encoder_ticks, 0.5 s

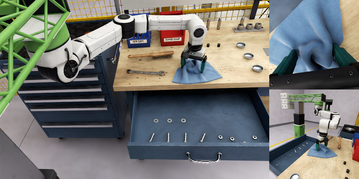R joints 26 86 95 59 -88 -84 -60, 651 -519 922, 0 1 -100, 42 91 1, 94. Torso joints 414. Camera -238 -356 1629, 72 13 -69, 7 -99 -11
2340,3022,3125,2717,1042,1089,1368,94,414

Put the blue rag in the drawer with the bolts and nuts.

2334,3016,3123,2720,1043,1098,1372,75,413
